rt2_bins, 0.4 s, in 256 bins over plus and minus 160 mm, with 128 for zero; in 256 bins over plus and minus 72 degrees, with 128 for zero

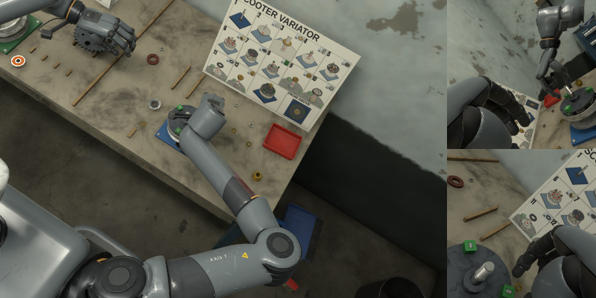R 600 -100 111, 0 0 -100, 96 29 0, 17, tips 17 23 123, 25 68 125, 6 44 75, -13 40 67. L 599 190 186, 16 -51 -84, -25 81 -54, 31, tips 17 -23 123, 26 -70 124, 6 -71 125, -15 -71 121. Base. Camera 103 -277 1106, 41 7 -91, 52 -84 17

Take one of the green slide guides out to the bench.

0 127 128 123 128 126 129 214 128 128 128 128 128 128 128 128 128 128 128 128 128 128 128 128 128 128 173 128 128 128 128 128 128 128 128 128 128 128 128 128 128 128
